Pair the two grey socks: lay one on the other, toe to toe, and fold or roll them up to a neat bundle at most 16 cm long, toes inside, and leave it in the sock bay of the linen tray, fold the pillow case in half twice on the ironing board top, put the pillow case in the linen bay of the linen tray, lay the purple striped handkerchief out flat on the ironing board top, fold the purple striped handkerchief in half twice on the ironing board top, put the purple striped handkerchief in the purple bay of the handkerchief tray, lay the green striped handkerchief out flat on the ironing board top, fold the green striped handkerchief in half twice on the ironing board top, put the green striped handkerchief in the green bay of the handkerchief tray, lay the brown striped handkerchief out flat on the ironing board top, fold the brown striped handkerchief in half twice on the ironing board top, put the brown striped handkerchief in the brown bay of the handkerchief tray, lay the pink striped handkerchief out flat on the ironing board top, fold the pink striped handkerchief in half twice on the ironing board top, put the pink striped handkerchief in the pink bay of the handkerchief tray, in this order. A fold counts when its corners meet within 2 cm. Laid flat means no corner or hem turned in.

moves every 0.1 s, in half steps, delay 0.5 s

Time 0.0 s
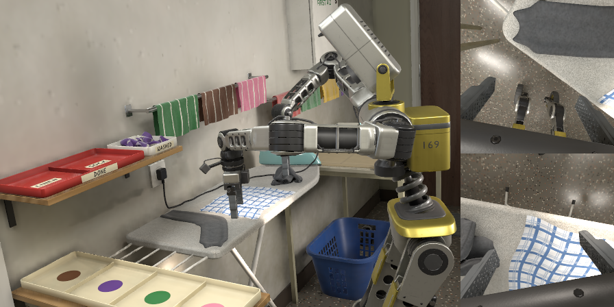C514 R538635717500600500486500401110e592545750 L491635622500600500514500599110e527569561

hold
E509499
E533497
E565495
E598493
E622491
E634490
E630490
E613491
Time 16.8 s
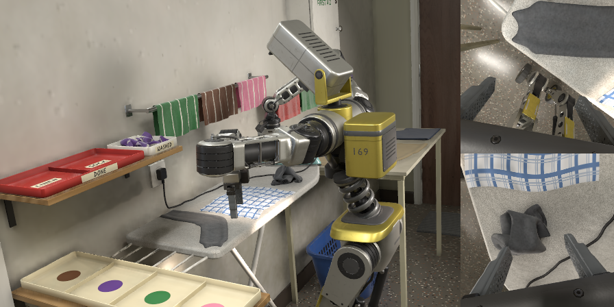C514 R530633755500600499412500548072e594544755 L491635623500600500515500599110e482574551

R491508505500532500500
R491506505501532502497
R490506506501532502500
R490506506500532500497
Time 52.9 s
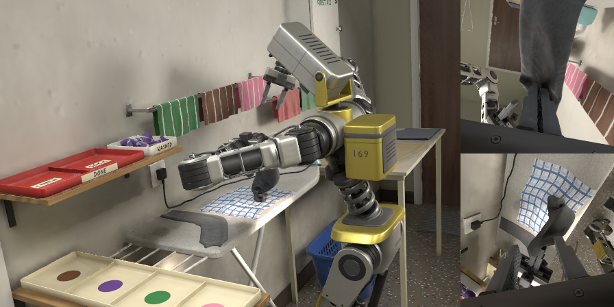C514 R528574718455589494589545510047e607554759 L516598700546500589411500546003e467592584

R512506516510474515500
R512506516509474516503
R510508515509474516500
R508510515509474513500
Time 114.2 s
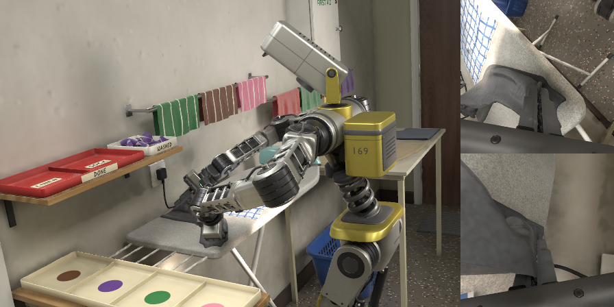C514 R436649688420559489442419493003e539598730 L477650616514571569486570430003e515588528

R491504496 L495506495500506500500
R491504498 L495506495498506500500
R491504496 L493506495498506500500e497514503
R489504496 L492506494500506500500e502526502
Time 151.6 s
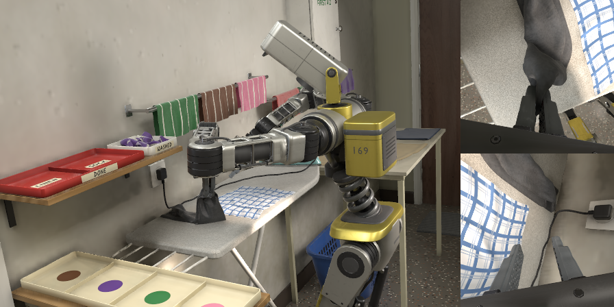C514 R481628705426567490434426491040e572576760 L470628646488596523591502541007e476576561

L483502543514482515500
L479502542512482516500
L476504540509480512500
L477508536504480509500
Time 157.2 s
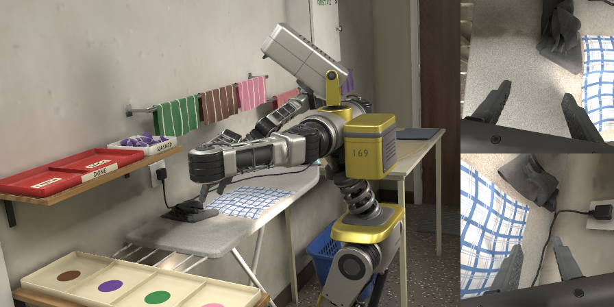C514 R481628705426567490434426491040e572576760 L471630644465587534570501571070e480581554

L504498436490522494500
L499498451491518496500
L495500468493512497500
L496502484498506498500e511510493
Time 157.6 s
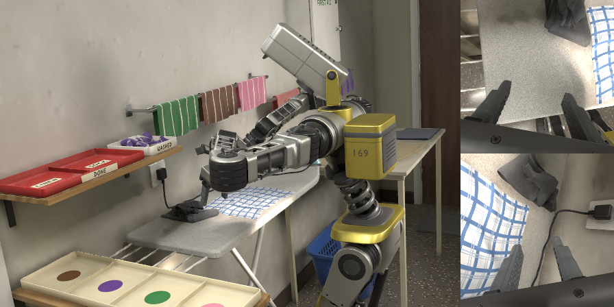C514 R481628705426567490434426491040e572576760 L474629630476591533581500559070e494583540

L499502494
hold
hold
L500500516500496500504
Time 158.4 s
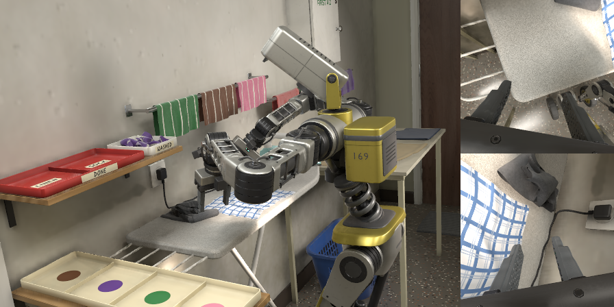C514 R481628705426567490434426491040e572576760 L474628618484594531589500546070e504586533

L497506566505480505500
L492506563507480505505e444486562
L485504561507480505504
L483504561507480505500
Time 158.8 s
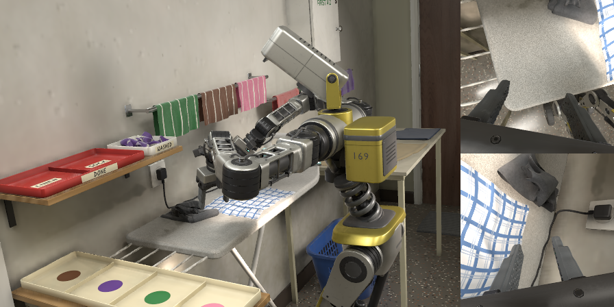C514 R481628705426567490434426491040e572576760 L473628628479593531583501555074e493584540

L483510563505478505500
L481512562505480505500e461492574
L478514558505482505500
L476514559505484505504
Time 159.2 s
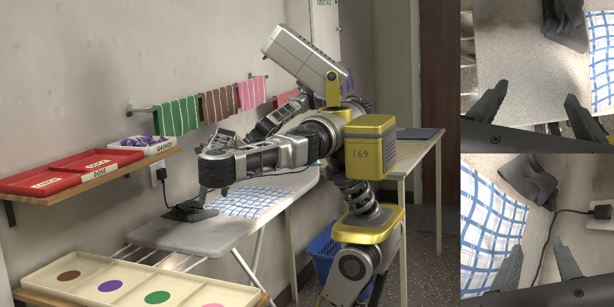C514 R481628705426567490434426491040e572576760 L471630643470590531574501567078e480580554

L477520561505486505500
L478526556503488505500
L477530550503488505500
L471534543503488505500
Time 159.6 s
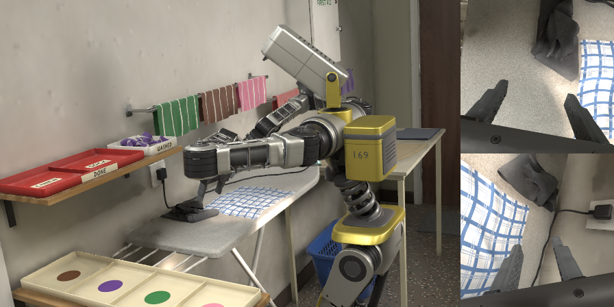C514 R481628705426567490434426491040e572577760 L467632656463588529562501578078e471580570

L465538537503490505500
L465546528503494503503
L470550521e499520521
L476542514500500500495
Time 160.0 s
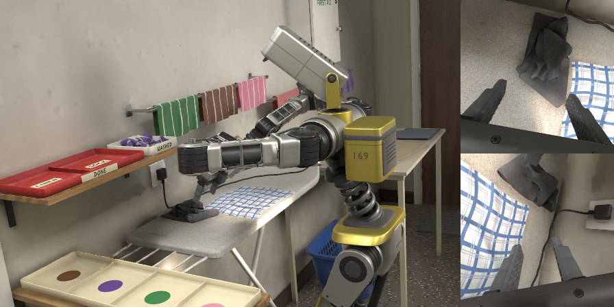C514 R481628705426567490434426491040e572576760 L462638669456586527554501584082e467582585

L487530505
L494516501
hold
hold
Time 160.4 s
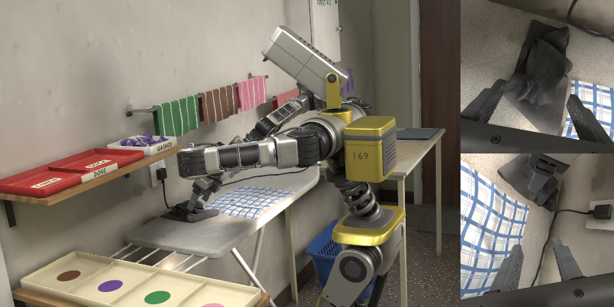C514 R481628705426567490434426491040e572576760 L454648676453584526549501587085e466587592

hold
hold
hold
L500500500500500500460
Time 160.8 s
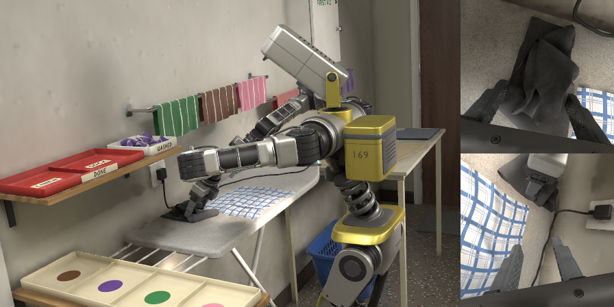C514 R481628705426567490434426491040e572576760 L452652677453584526549501587080e466589593

L500500500500500500460
L500500500500500500460
L500500500500500500460
L500500500500500500490
L500500500500500500495
L500500500500500500492
L500500500500500500490
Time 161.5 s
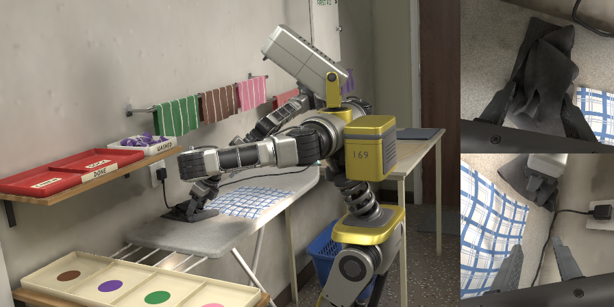C514 R481628705426567490434426491040e572576760 L452652677453584526549501587034e466589593

L500500500500500500495
L500500500500500500494
L500500500500500500495
hold
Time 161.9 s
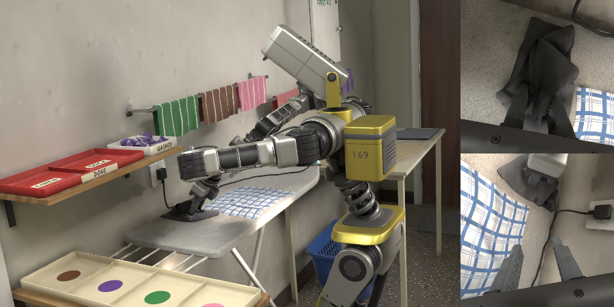C514 R481628705426567490434426491040e572576760 L452652677453584526549501587008e466589593

hold
hold
hold
hold
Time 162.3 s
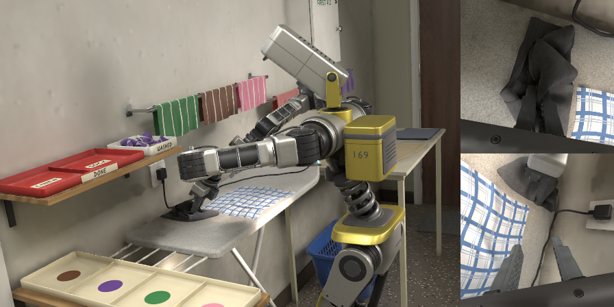C514 R481628705426567490434426491040e572576760 L452652677453584526549501587007e466589593

L505492497500502500500
L509482494500504500500
L510472492502504500500
L512468489502506500500
L516466488500508500500
L518468488500508500500
L519468485500508498500
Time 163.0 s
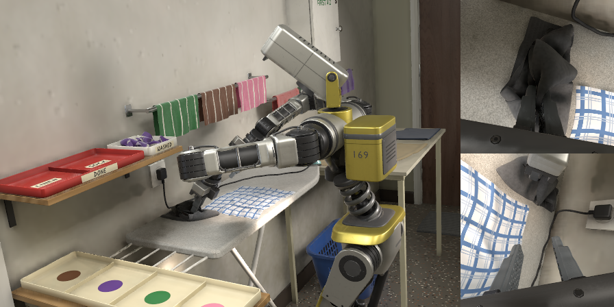C514 R481628705426567490434426491040e572576760 L454650676453584527551501586007e466588592

L520470481498508498500
L522472479497512497500e506478474
L521474477497512495500
L521476473497512495500
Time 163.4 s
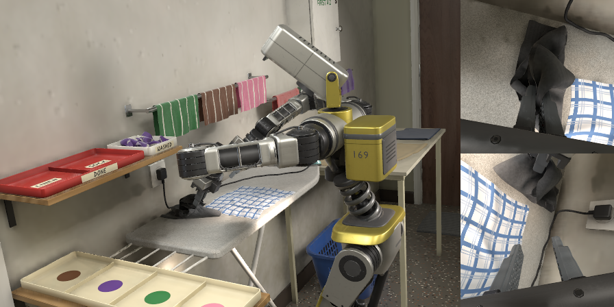C514 R481628705426567490434426491040e572576760 L457643673455584530555500583007e466585587

L520476471495512497500
L518480469495512497500
L517482467497512495500
L517486465497514495500
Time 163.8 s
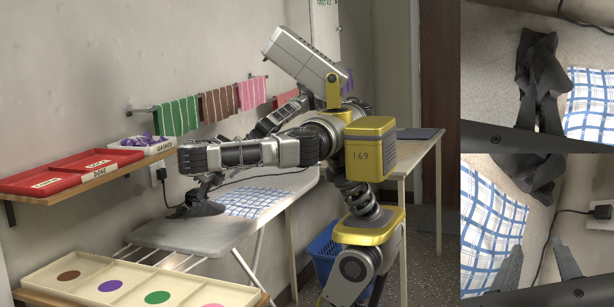C514 R481628705426567490434426491040e572577760 L462636669460586532562500579007e468581581

L517490465495516495500
L517494465492518494500
L514496462492518494500
L513498458492520494500
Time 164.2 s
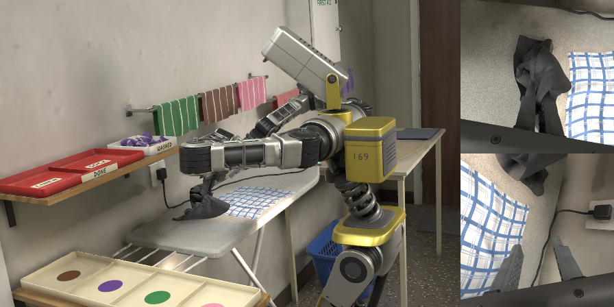C514 R481628705426567490434426491040e572577760 L466632662465588533569500573007e470579573

L513500456490522494500e523496458
L511500457490524494500
L507500459490524494500
L503500469491518496500
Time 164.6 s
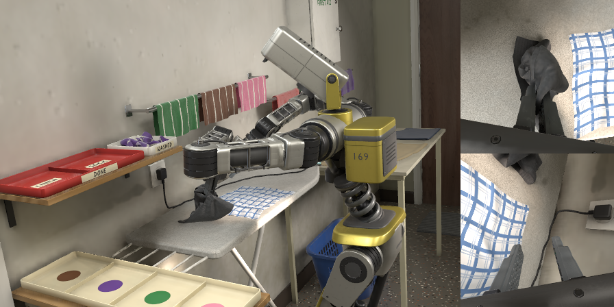C514 R481628705426567490434426491040e572577760 L469630654473591533577500563007e474579564

L500500480495514497500
L500500490498508498500
L499500496
hold
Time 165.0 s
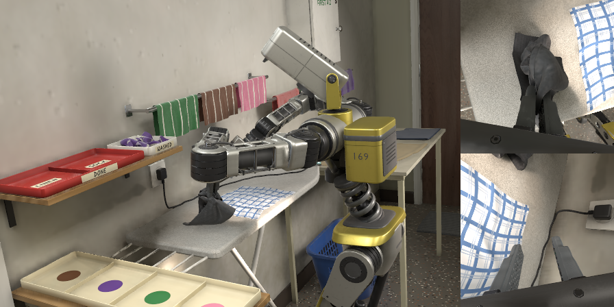C514 R481628705426567490434426491040e572577760 L472630644483594530587500549006e479580555

hold
hold
hold
hold
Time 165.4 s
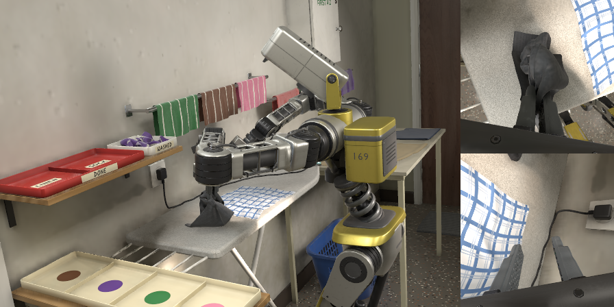C514 R481628705426567490434426491040e572577760 L472630641486595529590500543006e481580553

L499508496
L498518492498502498500
L498528492
L498534492
L498534490500502500500
L495534489
L492534490
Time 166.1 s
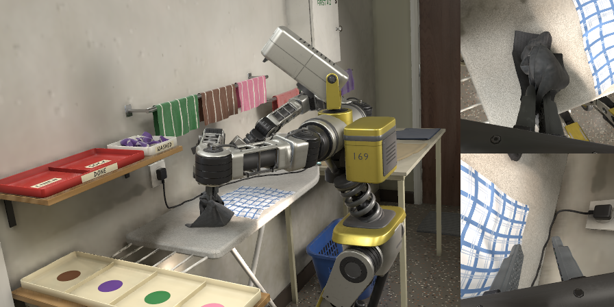C514 R481628705426567490434426491040e572577760 L471632640487595528590500543006e481581553

L492534490
L493532489
L493532489
L492532490
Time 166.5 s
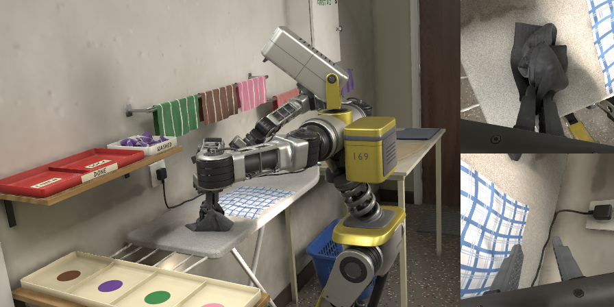C514 R481628705426567490434426491040e572577760 L471639638487595528591500542006e482583551

L492528492500500500528
L495518495
L498506498
hold
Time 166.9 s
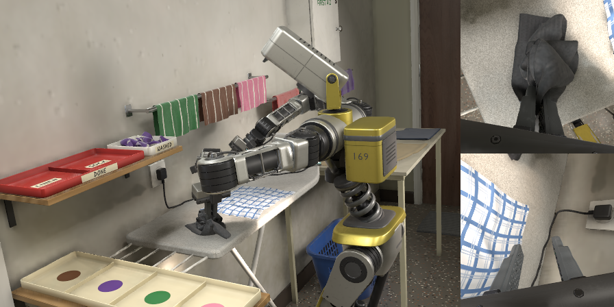C514 R481628705426567490434426491040e572577760 L469647636487595528591500542006e484585549

L500500498500500500516
hold
L500500500
hold
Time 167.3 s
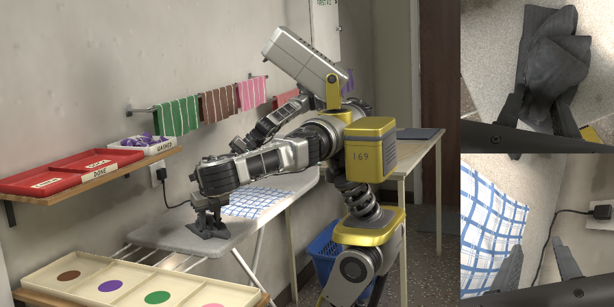C514 R481628705426567490434426491040e572577760 L468651635487595528591500542034e484586549

hold
hold
hold
L498498500500500500503
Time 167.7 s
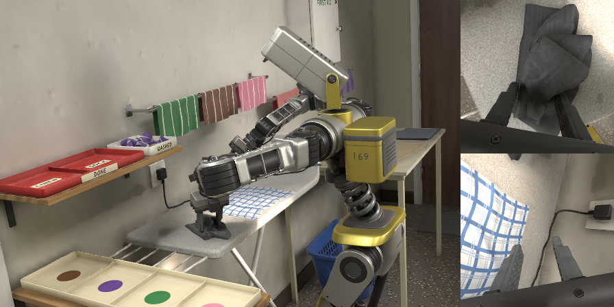C514 R481628705426567490434426491040e572577760 L468651635487595528591500542050e484586549

L496494501
L497490503500500500495
L499488504
L498490502
L498494502500500500505
hold
L500498500
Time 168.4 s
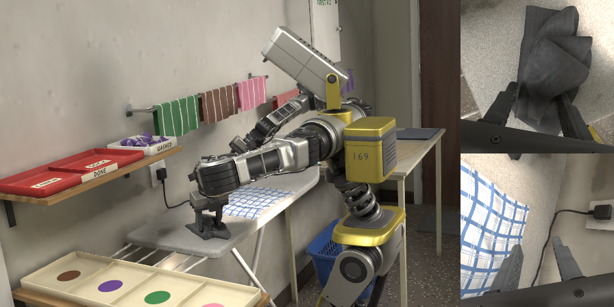C514 R481628705426567490434426491040e572577760 L467650635487595528591500542053e484586549

hold
hold
hold
hold
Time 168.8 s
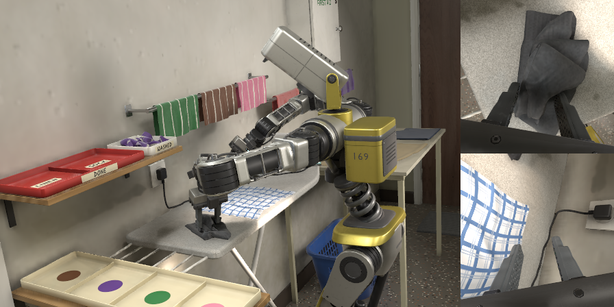C514 R481628705426567490434426491040e572577760 L467648635487595528591500542048e484586549

L500500500500500500460
L500500500500500500460
L500500500500500500460
hold
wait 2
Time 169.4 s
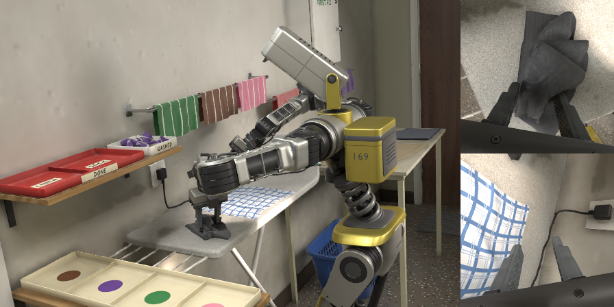C514 R481628705426567490434426491040e572577760 L467648635487595528591500542040e484586549

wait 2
L502496500
L503490497
L505482495
L505476493
L504474491
L505474493
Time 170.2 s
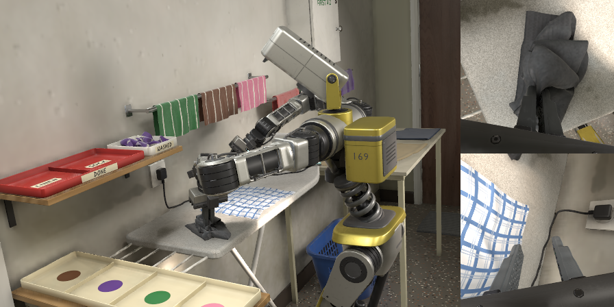C514 R481628705426567490434426491040e572577760 L467648635487595528591500542005e484586549

L505474495
L507476494
L505482495
L502488498
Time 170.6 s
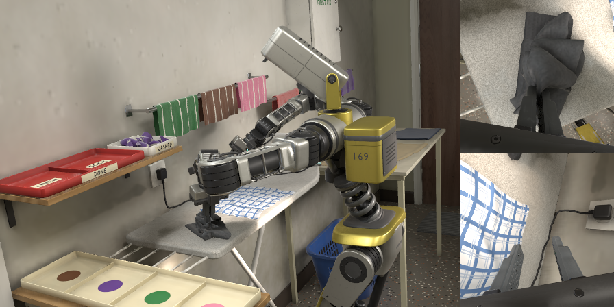C514 R481628705426567490434426491040e572577760 L468644634487595528591500542005e486585547

L500494500
hold
hold
L501492494500504500500
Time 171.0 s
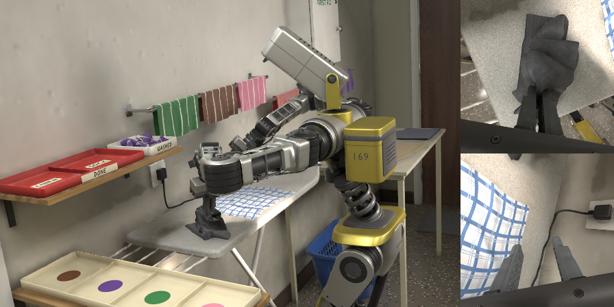C514 R481628705426567490434426491040e572577760 L469638632487595528591500542005e487584546

L501482485500508500500
L503474477500510500500
L504470470500512500500
L503470467500514500500
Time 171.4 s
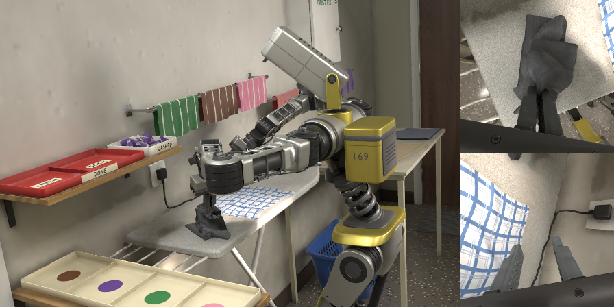C514 R481628705426567490434426491040e572577760 L469637632487595528591500542005e487584546

L501472467500516500500
L498478466500516498500
L498484462500518498500
L497492458500522500500
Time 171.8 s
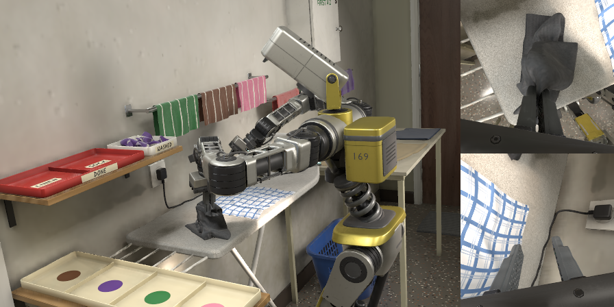C514 R481628705426567490434426491040e572577760 L470632628489595529593500536005e492584541

L496498456502524502500
L495500458502524500500
L491500459502524500500e528514486
L491502459502526500500
